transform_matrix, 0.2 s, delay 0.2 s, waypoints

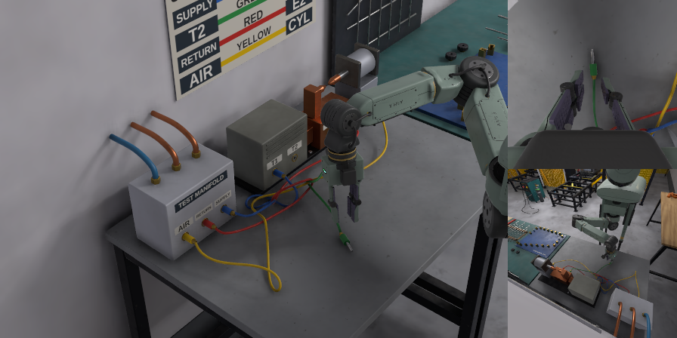R 578 107 878, -13 8 -99, 56 83 -1, 30. Base. Camera -209 1254 2048, 55 -59 -60, -75 -66 -4
matrix: -0.821 0.556 -0.130 0.578 0.551 0.831 0.076 0.107 0.151 -0.009 -0.989 0.878; gripper: 0.030
base: 0.000 0.000 0.000

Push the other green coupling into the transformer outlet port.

matrix: -0.822 0.554 -0.129 0.579 0.549 0.832 0.079 0.109 0.151 -0.005 -0.988 0.867
